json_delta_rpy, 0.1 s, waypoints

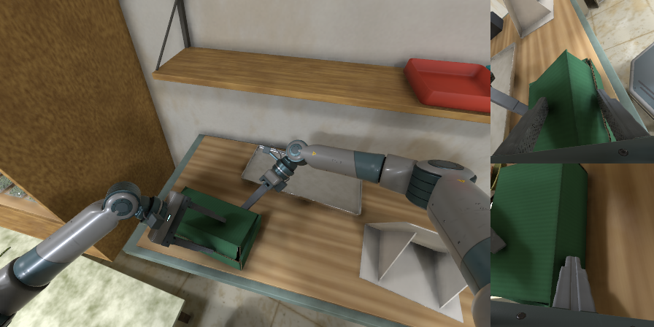R 547 -2 895, -35 66 -67, 63 -36 -69, 0. L 422 88 950, 1 -74 -68, -83 37 -41, 79. Base. Head 0 46. Camera 136 0 1540, 69 0 -72, 0 -100 0

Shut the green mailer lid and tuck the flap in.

{"right": {"position": {"x": -0.2, "y": 0.2, "z": 0.2}, "rotation": {"roll": -0.5, "pitch": -0.6, "yaw": 0.3}}, "left": {"position": {"x": -9.5, "y": 4.4, "z": -13.1}, "rotation": {"roll": 0.4, "pitch": 1.0, "yaw": 0.0}, "grip": 0.74}, "base": {"forward": -1.1, "left": -0.1, "turn_left": 0.0}, "head": {"pan": 0.0, "tilt": -0.9}}
